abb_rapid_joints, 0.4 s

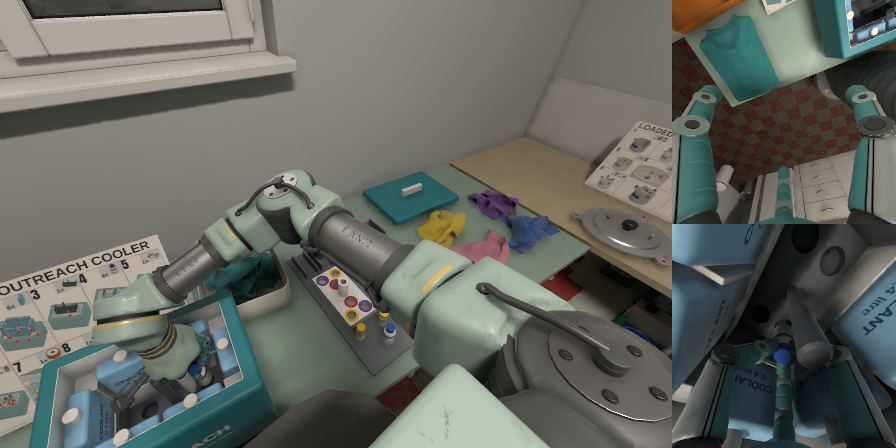R joints 83 5 -109 91 -128 90 -112, 457 25 125, 6 -8 -99, 99 -8 6, 15, tips 0 -16 146, 13 7 146, -14 8 146. L joints -14 133 16 85 -85 112 -119, 412 466 541, 0 0 -100, 0 -100 0, 142, tips 0 82 147, 71 -41 147, -71 -41 147. Torso joints 486. Base. Head -38 41. Camera 92 -49 729, 59 -47 -66, -62 -79 0
T_ROB_R: MoveAbsJ [82.9,4.7,-108.7,90.8,-128.1,90.2,-112.3], vmax, fine, tool0;
T_ROB_R: g_MoveTo 15.5;
T_ROB_R: Set_thumb [0.0,-16.5,145.9];
T_ROB_R: Set_index [12.8,7.1,145.6];
T_ROB_R: Set_middle [-14.0,8.0,146.1];
T_ROB_L: MoveAbsJ [-13.7,133.0,16.4,85.3,-84.9,111.6,-118.8], vmax, fine, tool0;
T_ROB_L: g_MoveTo 142.1;
T_ROB_L: Set_thumb [0.0,82.0,146.6];
T_ROB_L: Set_index [71.1,-41.0,146.5];
T_ROB_L: Set_middle [-71.1,-41.0,146.5];
Set_torso [486.0];
Set_base [0.0,0.0,0.0];
Set_head [-38.1,41.2];

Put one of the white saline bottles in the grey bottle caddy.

T_ROB_R: MoveAbsJ [80.8,4.1,-109.7,88.7,-129.0,88.6,-112.2], vmax, fine, tool0;
T_ROB_R: g_MoveTo 0.0;
T_ROB_R: Set_thumb [0.0,-6.6,141.0];
T_ROB_R: Set_index [4.6,2.1,141.4];
T_ROB_R: Set_middle [-2.1,-1.0,139.1];
Set_base [-0.1,-0.2,0.0];
Set_head [-37.9,41.2];
